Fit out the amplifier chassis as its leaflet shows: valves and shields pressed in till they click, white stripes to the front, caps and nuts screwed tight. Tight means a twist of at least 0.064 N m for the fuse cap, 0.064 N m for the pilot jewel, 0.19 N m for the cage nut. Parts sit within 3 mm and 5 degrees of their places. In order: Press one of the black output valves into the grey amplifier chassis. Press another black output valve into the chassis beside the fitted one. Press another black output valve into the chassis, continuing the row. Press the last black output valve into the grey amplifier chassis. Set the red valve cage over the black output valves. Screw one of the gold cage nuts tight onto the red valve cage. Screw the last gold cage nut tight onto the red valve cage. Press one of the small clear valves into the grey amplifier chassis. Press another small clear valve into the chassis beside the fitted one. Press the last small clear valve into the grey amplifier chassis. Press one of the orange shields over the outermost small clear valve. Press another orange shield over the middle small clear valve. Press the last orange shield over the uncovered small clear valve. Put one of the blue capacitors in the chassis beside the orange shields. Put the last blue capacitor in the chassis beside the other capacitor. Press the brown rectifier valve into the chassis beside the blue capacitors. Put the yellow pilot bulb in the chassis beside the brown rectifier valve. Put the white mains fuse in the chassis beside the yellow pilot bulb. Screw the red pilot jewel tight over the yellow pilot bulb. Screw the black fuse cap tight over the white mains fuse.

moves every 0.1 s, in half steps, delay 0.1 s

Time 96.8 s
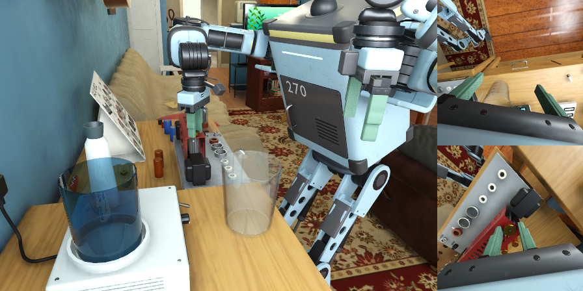C523 R484579450500600500473500404033e472514526 L560542370499600500485500401110e626518344

R500500500500386500500
R500500498500386500500e500500498
R500500500500386500500
R500500500500386500500
R500500500500386500500
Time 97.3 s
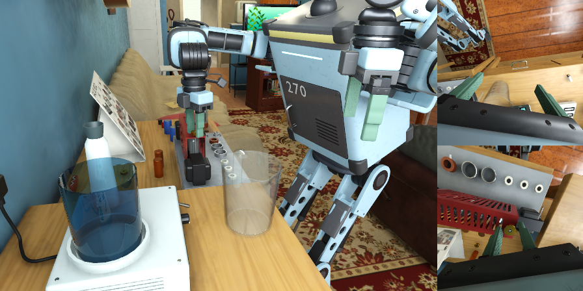C523 R484579450500600500571500429033e471516526 L560542370499600500485500401110e626518344

R500500500500412500500
R500500500500456500500
hold
hold
hold
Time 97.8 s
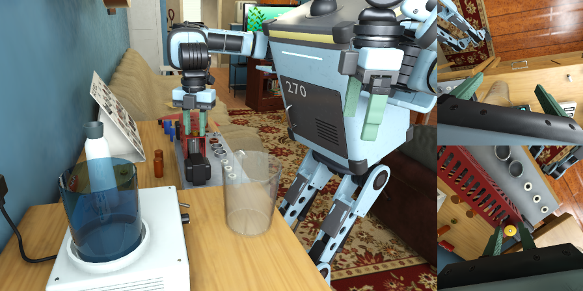C523 R484579451500600500596500473033e471518526 L560542370499600500485500401110e626518344

hold
hold
R500502500
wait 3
R500500500500500500485
hold
hold
